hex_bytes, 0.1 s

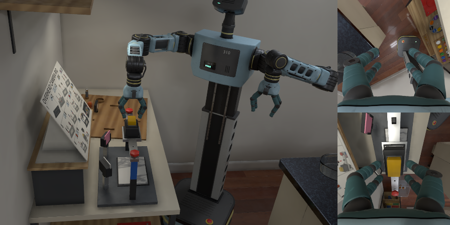R -100 653 1221, -1 100 -3, 99 2 15, 49, tips 18 -33 131, 19 33 131, -19 33 131, -19 -33 131. L 455 579 1211, 0 100 0, -89 0 46, 60, tips 19 38 131, 19 -38 131, -19 -37 131, -19 38 131. Base. Camera 978, 4 46 89, 100 -9 0

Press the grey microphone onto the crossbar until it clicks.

8B47FA7F580C8187A192D80080080080080080080080080080080080080080080080080080075D800800800800800800800800800800800800800800800
